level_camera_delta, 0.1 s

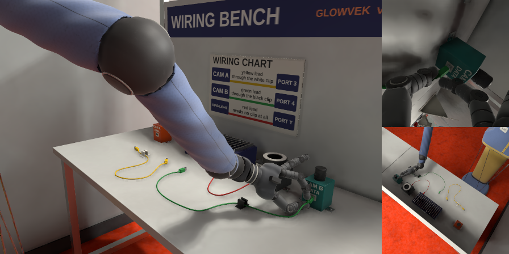R 359 469 855, 90 43 10, 31 -78 54, 66, tips 0 -26 179, 15 127 155, -15 -2 167. Base. Camera 518, 0 28 96, 100 -1 0

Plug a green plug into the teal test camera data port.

R507497509502498499485t500529488i500501500m500488494 B500500500
